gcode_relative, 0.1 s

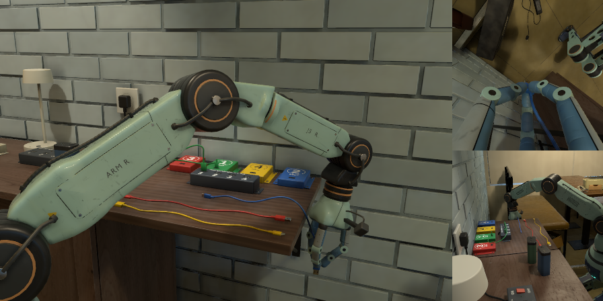R 386 -439 699, -12 16 -98, -13 98 18, 5, tips 0 -10 146, 9 5 146, -10 5 146. Base. Camera -418 -411 1159, 94 22 -26, 23 -97 1

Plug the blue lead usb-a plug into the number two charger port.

G91 G1 X-0.7 Y-8.6 Z2.4 A-0.8 B-0.6 C-2.5 S0.0
